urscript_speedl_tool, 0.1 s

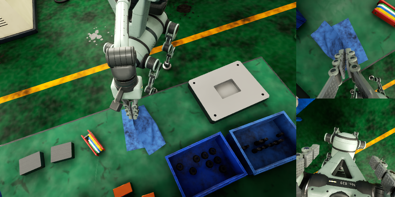R -270 457 766, 0 100 0, -89 0 45, 116. L -108 573 237, -4 97 -22, -100 -3 7, 2. Camera 1544, -8 89 46, 100 9 0

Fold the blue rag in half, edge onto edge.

speedl(in_tool([0.000, 0.000, 0.000, 0.00, 0.00, 0.00]), a=5) # right
rq_move(0) # right
speedl(in_tool([0.002, 0.018, 0.000, -0.07, -0.05, 0.21]), a=5) # left
rq_move(242) # left
